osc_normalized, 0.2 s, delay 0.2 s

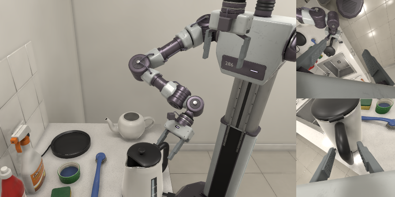R 510 -88 139, 79 -5 -62, -6 -100 0, 61. L 377 10 513, 0 0 -100, 0 100 0, 104. Camera 1037 280 740, -66 -57 -49, -67 74 5

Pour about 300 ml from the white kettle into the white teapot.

[0.001, 0.000, -0.009, 0.000, 0.000, 0.000, -0.17, 0.000, 0.000, 0.000, 0.000, 0.000, 0.000, -1.00]
